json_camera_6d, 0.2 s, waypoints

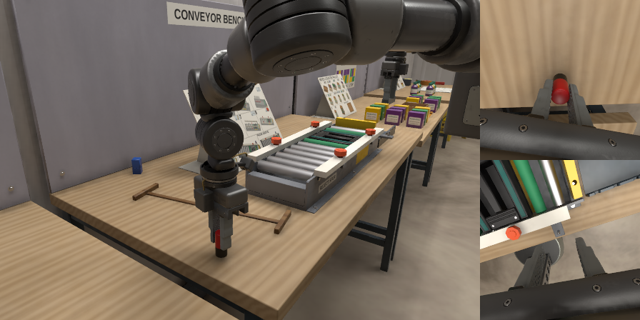R 543 -234 1200, -1 95 32, 67 -23 71, 46. L -38 154 642, 0 95 32, 63 25 -74, 22. Base. Camera 1214, 1 -95 -33
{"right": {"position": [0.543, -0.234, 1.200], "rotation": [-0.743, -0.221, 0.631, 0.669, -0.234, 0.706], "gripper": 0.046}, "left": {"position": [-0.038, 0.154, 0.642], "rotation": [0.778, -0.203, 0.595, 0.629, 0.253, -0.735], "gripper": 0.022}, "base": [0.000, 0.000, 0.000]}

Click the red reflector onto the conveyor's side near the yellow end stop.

{"right": {"position": [0.543, -0.234, 1.200], "rotation": [-0.743, -0.221, 0.631, 0.669, -0.234, 0.706], "gripper": 0.046}, "left": {"position": [-0.031, 0.130, 0.642], "rotation": [0.767, -0.208, 0.608, 0.642, 0.249, -0.725], "gripper": 0.000}, "base": [0.000, 0.000, 0.000]}
